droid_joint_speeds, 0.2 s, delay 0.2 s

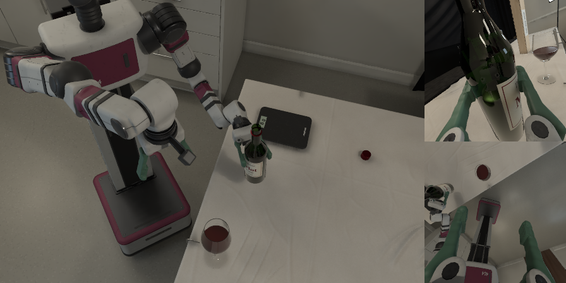R joints 116 8 3 -157 114 -161, 528 3 561, 0 0 -100, 0 -100 0, 100. L joints -16 19 87 -24 25 36, 437 339 210, 98 -19 0, -19 -98 -8, 74. Torso joints 824. Camera 990 -131 1317, -50 28 -82, 47 88 1

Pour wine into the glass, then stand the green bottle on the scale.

[0.00, 0.00, 0.00, 0.00, 0.00, 0.00, 0.00, 0.41, 0.02, -0.39, -0.27, 0.11, -0.13, 0.40, 0.000]
